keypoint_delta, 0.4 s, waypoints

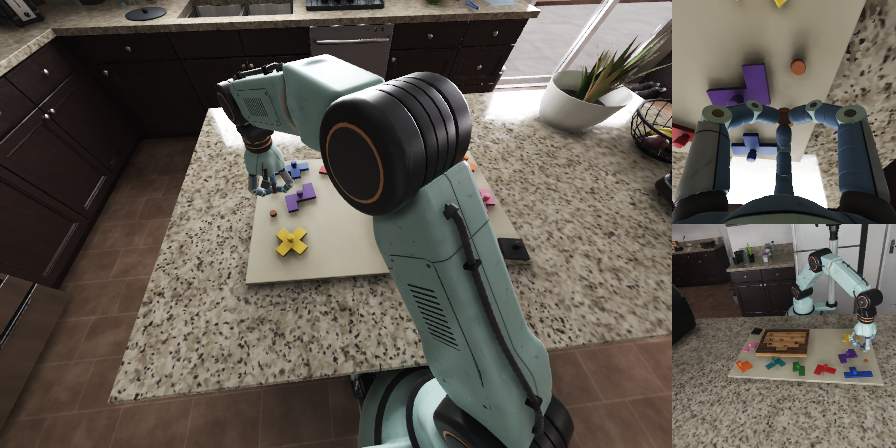R -170 486 426, 0 100 0, -96 0 29, 13, tips 0 -14 132, 13 7 133, -13 7 132. Base. Camera 554, 0 84 54, 100 0 0

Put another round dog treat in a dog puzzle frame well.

R609488489487499503512499495t500504497i493496495m506496495 B500500500
